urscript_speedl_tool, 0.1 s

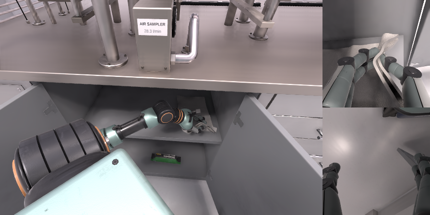R 365 672 -86, 0 100 0, -64 0 76, 126, tips 0 -75 146, 12 74 147, -12 74 147. L 187 555 463, 77 59 25, 4 34 -94, 0, tips 0 12 147, 12 -3 148, -12 -5 147. Head 50 44. Camera 1021, 0 70 72, 100 0 0

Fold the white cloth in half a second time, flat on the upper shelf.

speedl(in_tool([0.000, 0.000, 0.000, 0.00, 0.00, 0.00]), a=5) # right
rq_move(0) # right
set_thumb([0.000, 0.000, 0.000]) # right
set_index([0.000, 0.000, 0.000]) # right
set_middle([0.000, 0.000, 0.000]) # right
speedl(in_tool([0.011, -0.097, -0.010, -0.37, 0.07, -0.57]), a=5) # left
rq_move(255) # left
set_thumb([0.000, 0.000, 0.000]) # left
set_index([0.000, 0.000, 0.000]) # left
set_middle([0.000, 0.000, 0.000]) # left
set_head([0.00, 0.00])
